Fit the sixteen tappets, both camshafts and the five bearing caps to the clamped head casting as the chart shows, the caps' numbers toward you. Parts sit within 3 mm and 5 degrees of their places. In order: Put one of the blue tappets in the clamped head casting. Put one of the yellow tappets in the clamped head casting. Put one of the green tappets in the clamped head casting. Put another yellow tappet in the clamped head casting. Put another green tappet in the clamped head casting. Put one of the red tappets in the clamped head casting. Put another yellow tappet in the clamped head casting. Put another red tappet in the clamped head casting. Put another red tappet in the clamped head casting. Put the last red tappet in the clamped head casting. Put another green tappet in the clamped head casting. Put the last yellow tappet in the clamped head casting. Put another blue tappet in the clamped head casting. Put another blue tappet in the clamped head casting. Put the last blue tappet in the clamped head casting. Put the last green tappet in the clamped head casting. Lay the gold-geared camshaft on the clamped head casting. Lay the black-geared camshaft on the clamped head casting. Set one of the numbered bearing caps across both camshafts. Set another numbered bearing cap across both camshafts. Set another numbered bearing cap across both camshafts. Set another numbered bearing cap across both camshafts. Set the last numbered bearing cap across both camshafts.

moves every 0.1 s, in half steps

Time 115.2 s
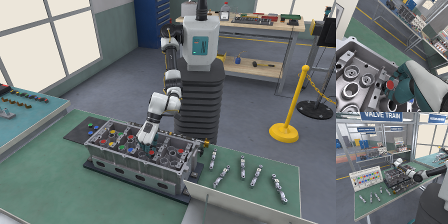C535 R477677430500600500450500413013t516527624i516564625m507545562r489543556l478542551e505649527

R501514502
R501510502
R501508502
hold
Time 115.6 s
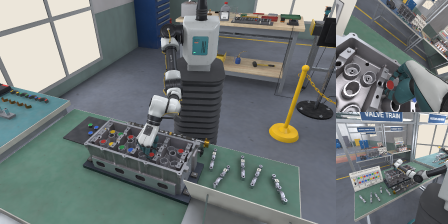C535 R477680430500600500450500413013t516527624i516564625m507545562r489543556l478542551e505650527

hold
hold
hold
Rt501514496i501486495
R502496501500498500500t500505499i500495499
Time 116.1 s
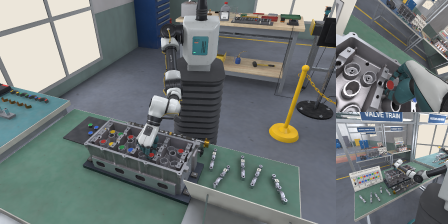C535 R477680430500600500450500413013t516527624i515564625m507545562r489543556l478542551e505650527

Rt500499500i500501500
Rt500497500i501503500
Rt500496500i501505500
R503492503t500493500i500509500m500499505r500498503l501498503
